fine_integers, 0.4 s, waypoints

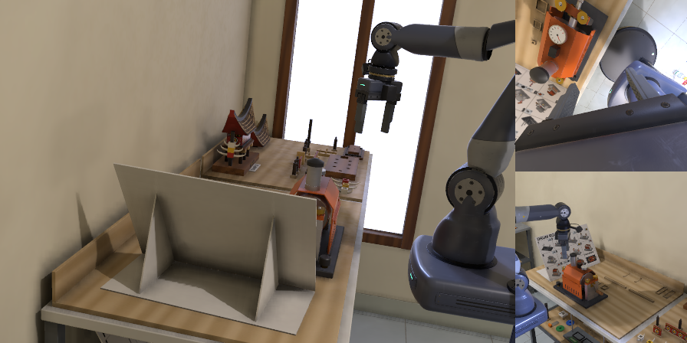R 311 -89 338, 3 2 -100, -73 -69 -3, 80. Base. Camera 350 1411 634, 15 -95 -28, -98 -18 9
31121,-8881,33780,-28610,12299,-291,7973,0,0,0

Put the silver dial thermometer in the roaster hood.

done
